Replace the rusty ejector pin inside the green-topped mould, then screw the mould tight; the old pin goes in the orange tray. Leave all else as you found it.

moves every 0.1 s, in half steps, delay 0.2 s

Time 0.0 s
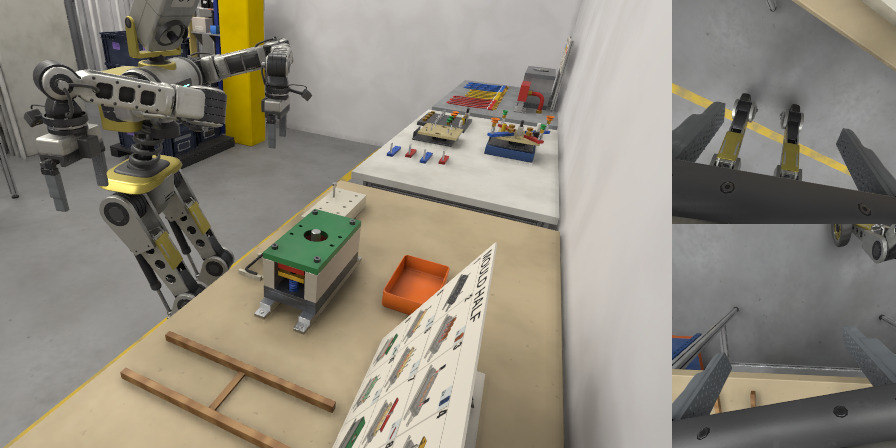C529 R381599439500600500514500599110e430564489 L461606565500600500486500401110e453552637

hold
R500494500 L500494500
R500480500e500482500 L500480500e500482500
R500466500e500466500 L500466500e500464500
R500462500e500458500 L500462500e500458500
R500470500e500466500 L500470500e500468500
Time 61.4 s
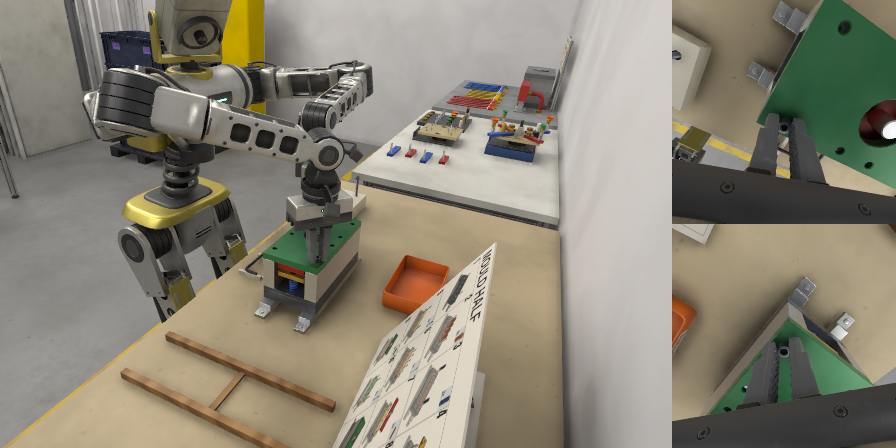C529 R497616420500600500417500445012e430543401 L494616470500600500497500400012e515553538

R500498500500380500500 L501500502500378500500
R500498500500380500500e498508497 L501500502500380500500
R500498500500380500500 L501500502500380500500e497486499
R500498500500378500500 L501500502500378500500
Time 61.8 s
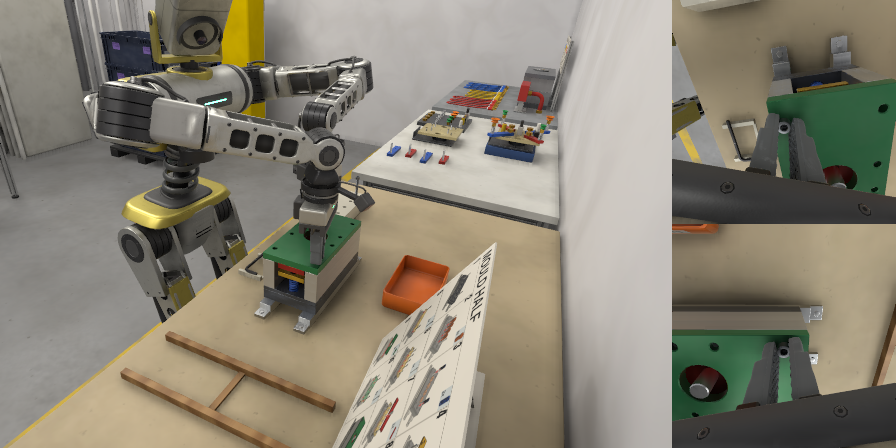C529 R497616420500600500491500400012e429546400 L494616470500600500576500435012e515551538

R500498500500378500500 L500500500500378500500
R500498500500380500500 L500500500500380500500e495480499
R500498500500380500500 L500500500500380500500
R500498500500378500500e499506498 L500500500500380500500
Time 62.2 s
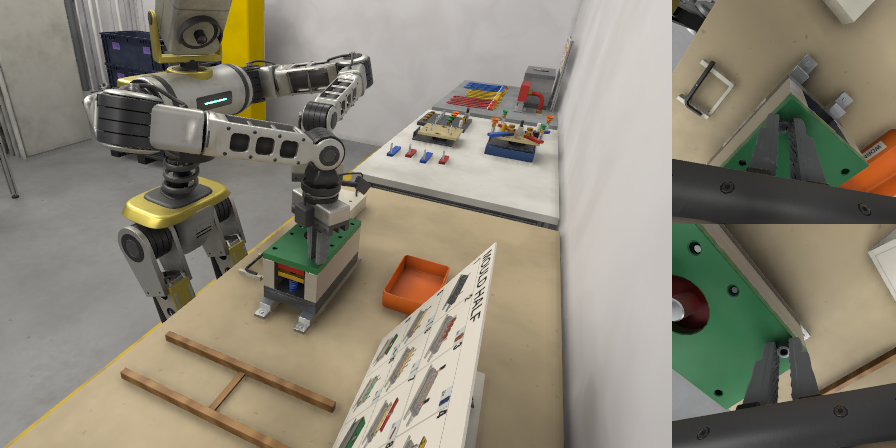C529 R497616420500600500572500431012e429549399 L494616470500600500598500519012e514548538

R500498500500378500500 L500500500500378500500
R500498500500380500500 L500500500500378500500
R500498500500380500500 L500500500500380500500
R500498500500380500500e500502500 L500500500500380500500
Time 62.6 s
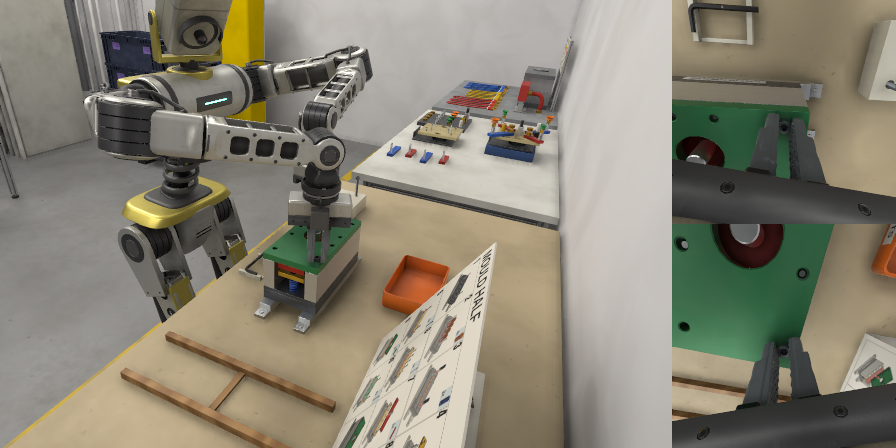C529 R497616420500600500599500513012e429551399 L494616470500600500547500589012e513544538

R500498500500378500500 L500500500500380500500e491476496
R500498500500378500500 L500500500500380500500
R500498500500388500515 L500500500500388500514
R500498500500430500508 L500500500500428500508
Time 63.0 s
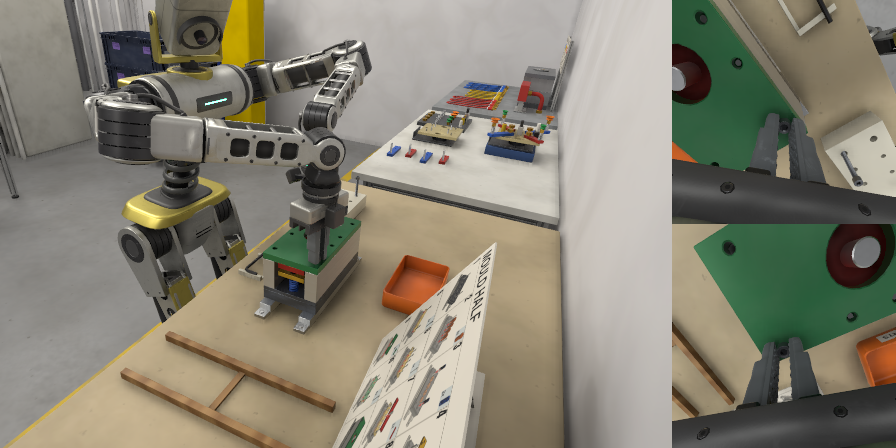C529 R497616420500600500552500586012e429552398 L494616470500600500460500592012e511540537

R500502500500474500500 L500500500500472500500
R500502500
R500502500500508500500 L500500500500510500500
R498500501500550500500 L500500500500552500500
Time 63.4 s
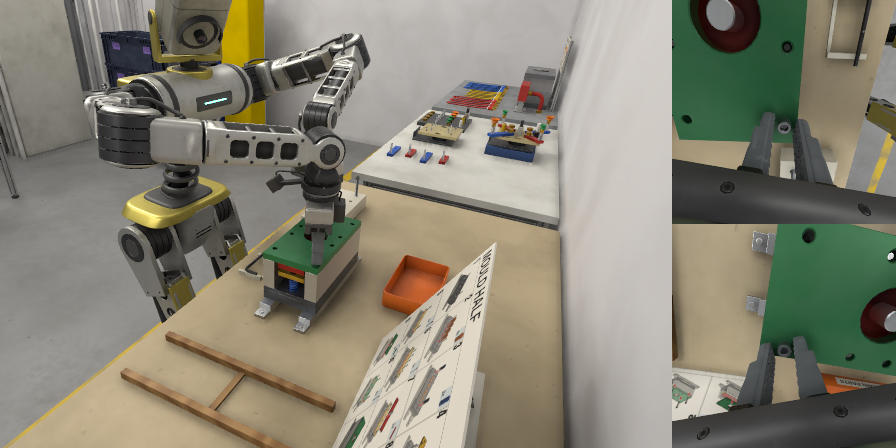C529 R497616420500600500500500600020e429553398 L494616470500600500418500557020e510537536

R500500500500594500500 L500500500500594500500
R500500500500616500500e502488503 L500500500500616500500
R500500500500620500500 L500500500500620500500
R500500500500622500500 L500500500500620500500
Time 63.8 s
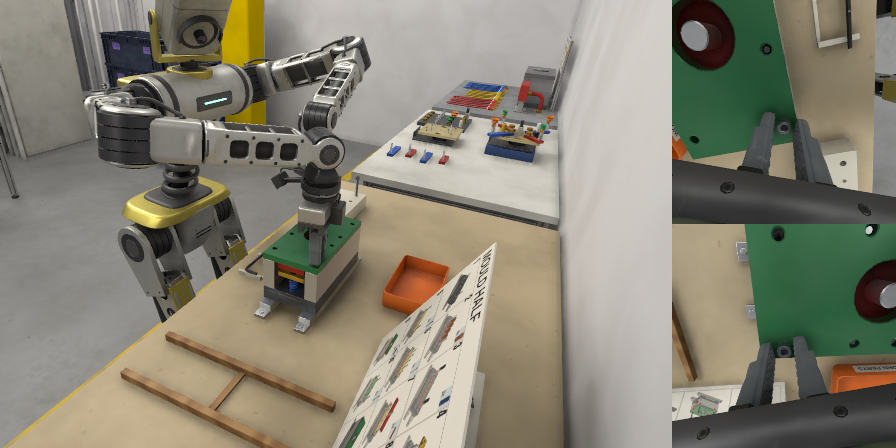C529 R497616420500600500535500594020e429553398 L494616470500600500444500583020e511539537

R500500500500622500500 L500500500500620500500e506514503
R500500500500620500500 L500500500500622500500
R500500500500620500500 L500500500500622500500
R500500500500622500500e499488503 L500500500500620500500
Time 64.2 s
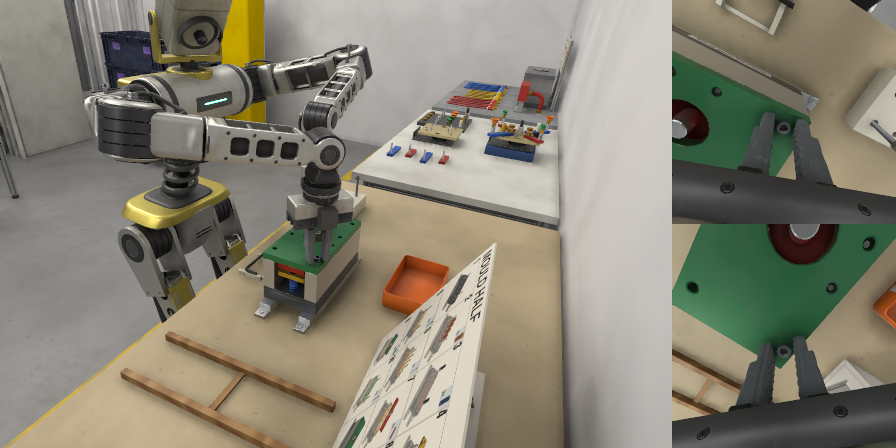C529 R497616420500600500595500531020e429551399 L494616470500600500529500596020e513544538

R500500500500622500500 L500500500500620500500
R500498500500620500500 L501500502500620500500
R500500500500620500500 L500500500500622500500
R500500500499620498500e499486503 L500500500500622500500e502508503
